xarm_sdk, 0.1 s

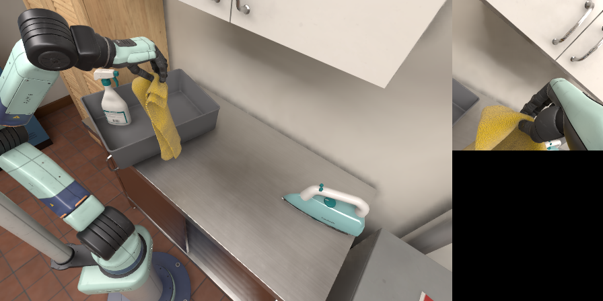R 186 254 454, 34 25 -91, 72 55 42, 3, tips 13 35 125, 19 54 127, 3 54 127, -13 48 121, -27 49 109. Camera 290 -301 807, 12 64 -76, 99 -9 8
arm.set_servo_cartesian([186.2, 254.1, 454.4, 155.0, 0.5, 127.0])
arm.set_gripper_position(29)
arm.move_thumb(13.4, 35.4, 124.7)
arm.move_index(19.5, 53.9, 126.5)
arm.move_middle(3.3, 53.5, 126.9)
arm.move_ring(-12.9, 47.6, 121.4)
arm.move_little(-27.4, 49.1, 109.3)

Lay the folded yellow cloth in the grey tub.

arm.set_servo_cartesian([122.9, 298.1, 454.3, 155.3, 0.0, 125.5])
arm.set_gripper_position(0)
arm.move_thumb(18.6, 68.0, 109.9)
arm.move_index(19.5, 32.8, 117.4)
arm.move_middle(4.7, 41.8, 121.0)
arm.move_ring(-12.8, 48.1, 121.6)
arm.move_little(-27.5, 49.8, 109.2)
